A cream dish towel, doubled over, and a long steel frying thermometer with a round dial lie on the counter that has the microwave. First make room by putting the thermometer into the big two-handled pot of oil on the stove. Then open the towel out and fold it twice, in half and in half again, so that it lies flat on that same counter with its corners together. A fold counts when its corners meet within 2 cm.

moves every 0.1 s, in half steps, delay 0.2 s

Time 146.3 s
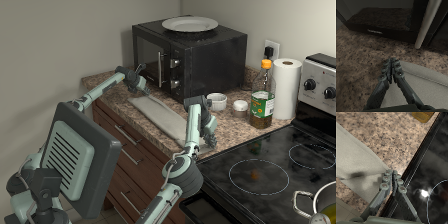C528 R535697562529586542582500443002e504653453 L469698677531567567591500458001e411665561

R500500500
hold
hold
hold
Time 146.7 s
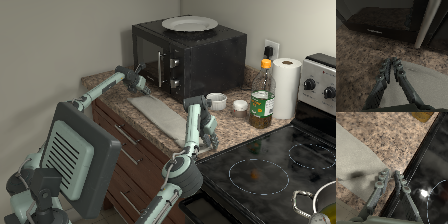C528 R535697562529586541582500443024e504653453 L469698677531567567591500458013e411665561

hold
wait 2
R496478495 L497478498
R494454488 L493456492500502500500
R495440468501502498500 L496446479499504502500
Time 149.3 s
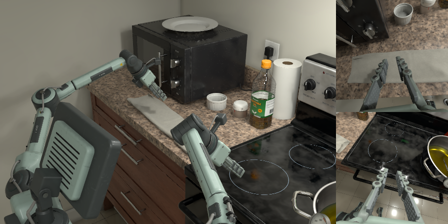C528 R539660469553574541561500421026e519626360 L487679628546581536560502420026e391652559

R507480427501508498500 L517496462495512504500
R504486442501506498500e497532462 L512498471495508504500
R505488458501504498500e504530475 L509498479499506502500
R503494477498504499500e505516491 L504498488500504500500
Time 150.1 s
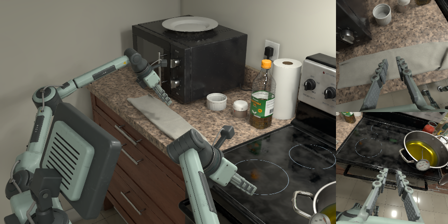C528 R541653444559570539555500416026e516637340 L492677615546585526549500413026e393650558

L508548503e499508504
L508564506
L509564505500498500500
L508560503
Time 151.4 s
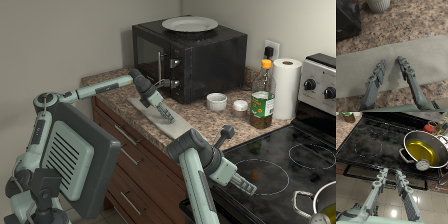C528 R541653444560570539555500416026e516636341 L495698616547584527550500413036e391657560

hold
hold
L499512502498500503490
L499512502498500503490
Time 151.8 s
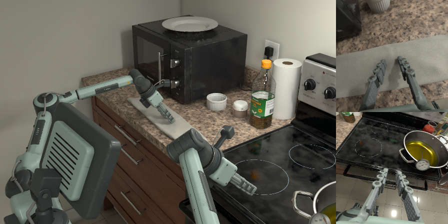C528 R541653444560570539555500416026e516636341 L495698616547584527550500413032e391657560

L499512502499500502490
L499512502499500502490
L500510500499500502490
L500510500499500502492
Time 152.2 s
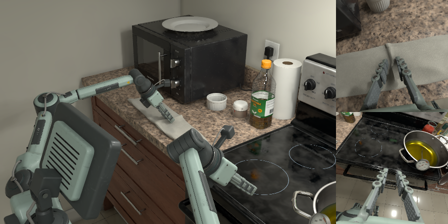C528 R541653444560570539555500416026e516636341 L495698616547584527550500413020e391657560

L500510500499500502494
hold
hold
hold
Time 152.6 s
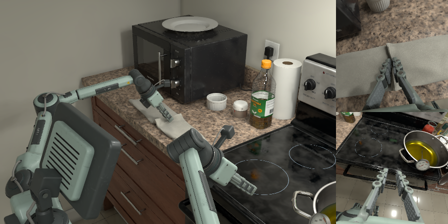C528 R541653444560570539555500416026e516636341 L495699616547584527550500413004e391657560

hold
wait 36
L496486502502500504500
L492460504508500506500
L490434503511500506500
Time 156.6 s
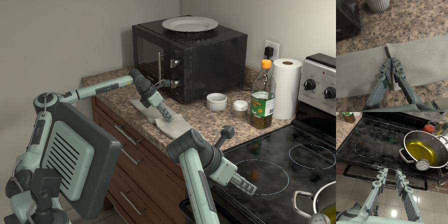C528 R541653444560570539555500416026e516636341 L495698616546584527550500413004e391657560

L489418501512500507500e509462489
L488412509515500509500e514456485
L487410513515500509500
L483412522515500509500
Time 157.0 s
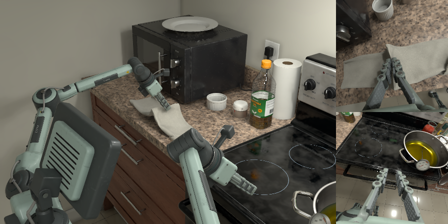C528 R541653445560570539555500416026e516636341 L492683617542584534549511414003e392651559

L482412529517500511500
L483414532517500511500
L483414532517498508500
L481414531517498508500
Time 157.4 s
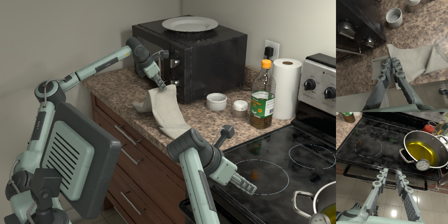C528 R541653445560570539555500416026e516636341 L489663622536582544548525416003e397643555

L481414531518500509500
L485414529520500510500
L490418520519500512500
L505448491518500509500
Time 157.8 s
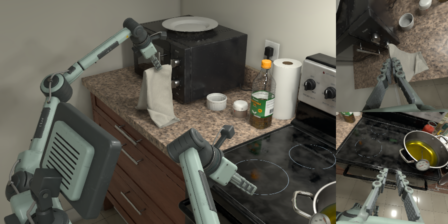C528 R541653445560570539555500416026e516636341 L485646628531579553546536419003e404636551

L522490462517498508500e479482491
L531530451511498506500
L533554445508500503500
L531566443
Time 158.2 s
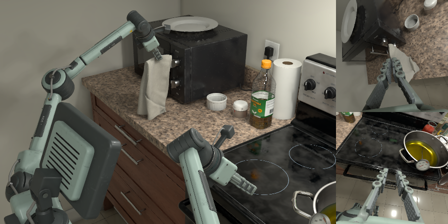C528 R541653445560570539555500416026e516636341 L487636625524573564543551425003e407630547

L533566442502500501500
L535564441
L534564443
L534566443499500502500
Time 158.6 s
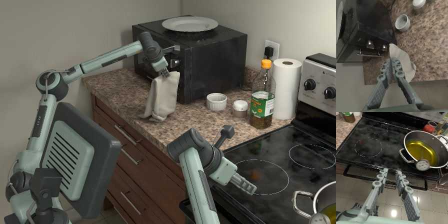C528 R541653445559570539555500416026e516636341 L493648614523571567542554427003e402632549

L533564442e513500500
L534564440502502501500e517500498
L533564442e522502497
L534562443502500501500
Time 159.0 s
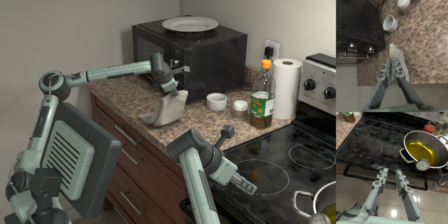C528 R541653445560570539555500416026e516636341 L502665599523570567542555428003e403633550

L535560441503500502500
L536560437502500504500
L535558439502500504500
L535558439503502502500
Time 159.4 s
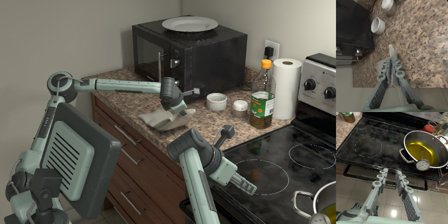C528 R541653445560570539555500416026e516637341 L509677588522569569541557429003e410633549

L534556440504502501500
L530548445505500504500
L527540452505500504500e552498479
L521530463503500502500
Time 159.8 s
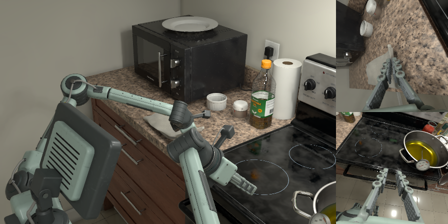C528 R541653445560570539555500416026e516637341 L517691572521567571539561431003e421635547

L515520474503500502500
L508510486
hold
hold
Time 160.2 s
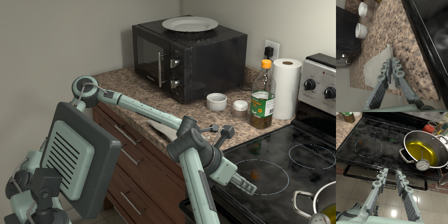C528 R541653445560570539555500416026e516636341 L521697566519565573538564433003e430635543

hold
L498480503494500495500
L495458506486500492500
L493442509479500488500
L494432511475500486500
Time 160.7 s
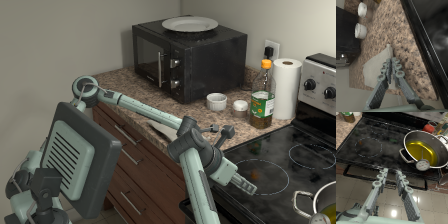C528 R541653445559570539555500416026e516636341 L521696565520566572539562432003e429634543

L493422512477500484500
L494416511477502484500
L495414509477502484500e466488501
L495412509477500484500
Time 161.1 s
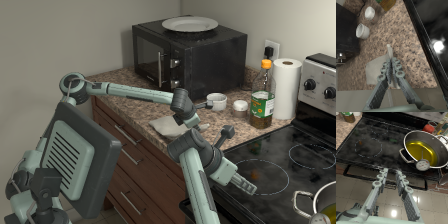C528 R541653445559570539555500416026e516636341 L520683567526575561544548424003e419633546

L497412508479500484500
L495414509479500484500
L497414508479500484500
L497412508484502482500
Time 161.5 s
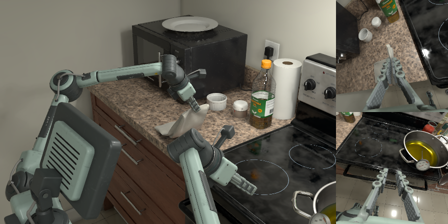C528 R541653444559570539555500416026e516637341 L519661569537581545548525416003e413631546

L495412506485502481500
L495414506485500481500
L498424506488498483500
L499434504489500484500e500482487
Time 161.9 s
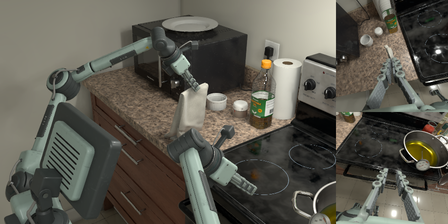C528 R541653444560570539555500416026e516637341 L518641571549581533549505413003e412629546

L499444504493500487500e499484489
L498458503495500491500
L499478502496500495500
hold
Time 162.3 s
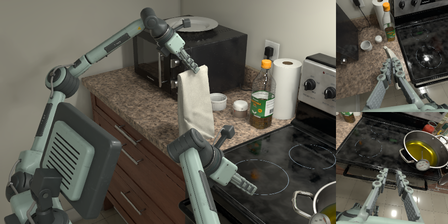C528 R541653445560570539555500416026e516636341 L517626572558577526549492413003e412626543

hold
hold
hold
hold
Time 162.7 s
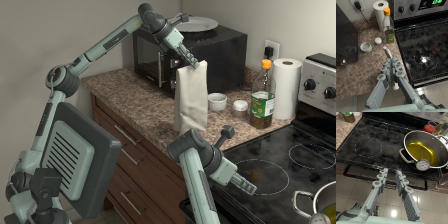C528 R541653445560570539555500416026e516636341 L517623572560576525549489414003e412625543

hold
hold
hold
hold
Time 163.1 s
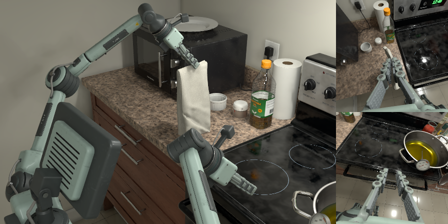C528 R541653445559570539555500416026e516636341 L517623572560576525549490414003e412625543

hold
hold
hold
hold
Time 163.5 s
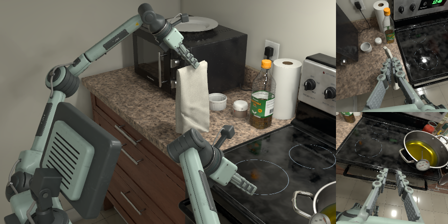C528 R541653445559570539555500416026e516636341 L517623572560576525549490414003e412625543

hold
hold
hold
hold
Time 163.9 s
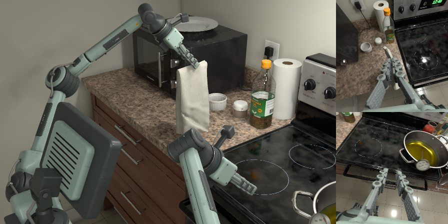C528 R541653445559570539555500416026e516636341 L517623572560576525549490414003e412625543

hold
hold
hold
hold
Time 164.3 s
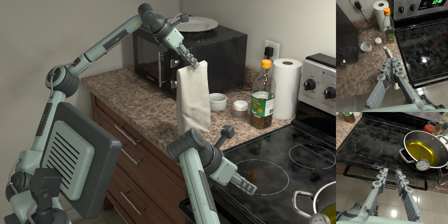C528 R541653445559570539555500416026e516636341 L517623572560576525549490414003e412625543

hold
hold
hold
hold
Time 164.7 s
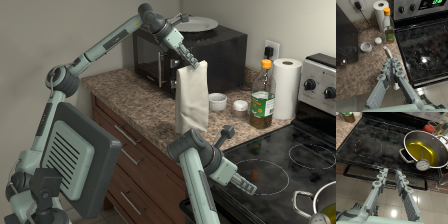C528 R541653445559570539555500416026e516636341 L517623572560576525549490414003e412625543

hold
hold
hold
hold
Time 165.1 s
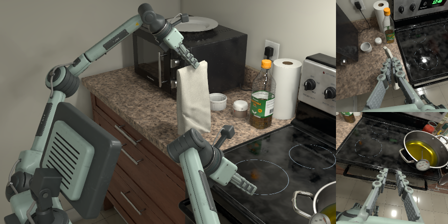C528 R541653445559570539555500416026e516636341 L517623572560576525549490414003e412625543

hold
R501500506507490498540
R502498514513480493540
R502498520520472488540
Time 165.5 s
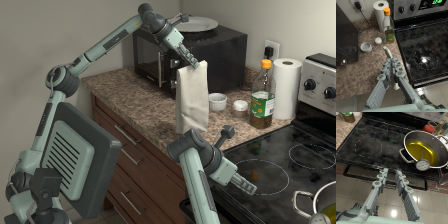C528 R541653445560570539555500416026e516636341 L517623572560576525549490414003e412625543

R502498524524468486540
R500500526527462485540
R501498528528458484540
R501496528528460484535
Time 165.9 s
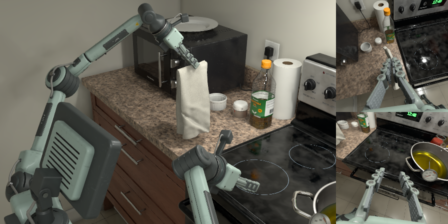C528 R542653449555559559570506429052e517647334 L517623572560576525549490414003e412625543

R499498527528460484500
R499498527529458482500
R499498524528460484500
R500498523527464485500
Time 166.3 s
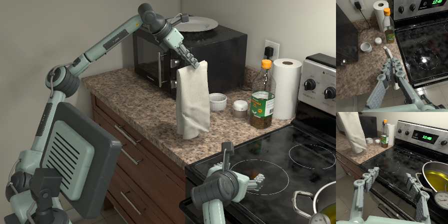C528 R541652455538538584589508456082e515662325 L517623572560576525549489414003e412625543

R500496520523470487500
R501498516517476491500
R501498511513482493500
R501498506506490495500
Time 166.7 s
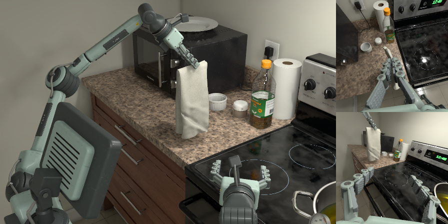C528 R541652460518519596598503481100e514669322 L517623572560576525549490414003e412625543

hold
R500500500
hold
hold
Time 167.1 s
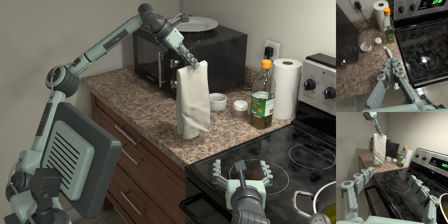C528 R541651462508510599600500492100e515671323 L517623572560576525549490414003e412625543

hold
hold
hold
hold
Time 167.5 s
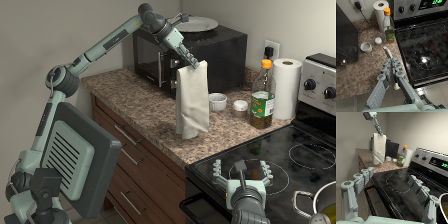C528 R541651462508511599600500492100e515671323 L517623572560576525549490414003e412625543

hold
hold
hold
hold
hold
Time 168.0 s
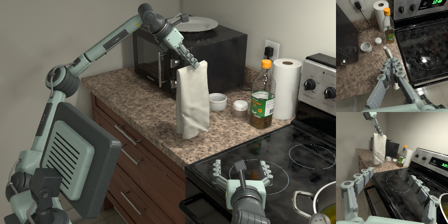C528 R541651462508511599600500492100e515671323 L517623572560576525549490414003e412625543

hold
hold
hold
hold
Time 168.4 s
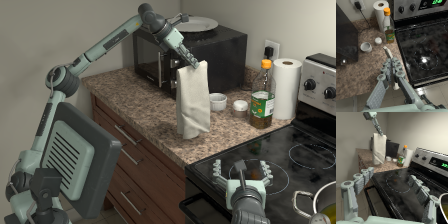C528 R541651462508511599600500492100e515671323 L517623572560576525549490414003e412625543

L503504492499498502500
L508506486496496502500
L512508479496494502500
L511510476496494505500
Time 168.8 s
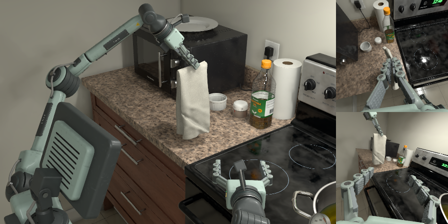C528 R541651462508511599600500492100e515671323 L518623572559576525550489414003e413625543

L514512473495494506500
L516512469494492505500
L515512471495492504500
L512512471495494504500
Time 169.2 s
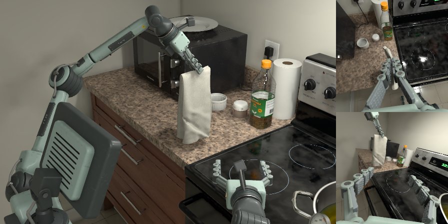C528 R541651462508511599600500492100e515671323 L521626566555580525555488417003e416624541

L511510476495494504500
L512508479495494504500
L508506483
L506506489499498502500
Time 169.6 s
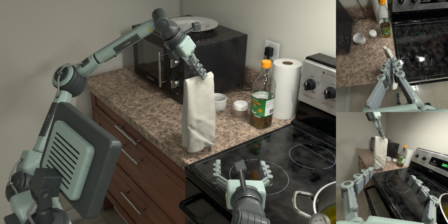C528 R541651462508511599600500492100e515671323 L524628560552582525560486421003e419623539

L502502494499498502500
L502500497
hold
hold
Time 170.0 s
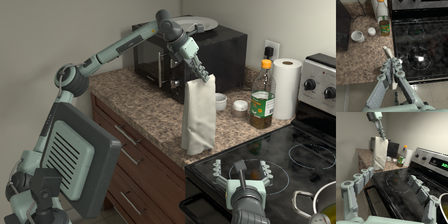C528 R542651462508511599600500492100e515671323 L525629557550583525561486422003e421622537

hold
hold
hold
hold
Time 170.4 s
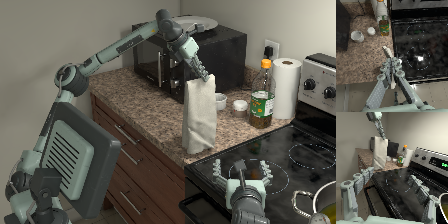C528 R541651462508511599600500492100e515671323 L525629557550583525561486422003e421622537

hold
hold
hold
hold
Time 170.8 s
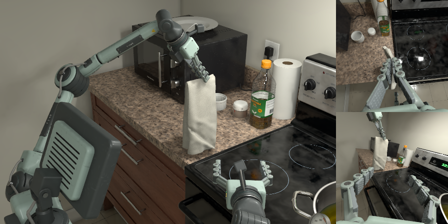C528 R541651462508511599600500492100e515671323 L525629557550583525561486422003e421622537

hold
hold
hold
hold
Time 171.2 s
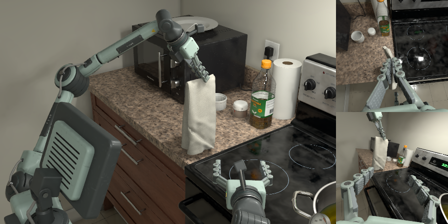C528 R541651462508511599600500492100e515671323 L525629557550583525561486422003e421622537

hold
hold
hold
hold
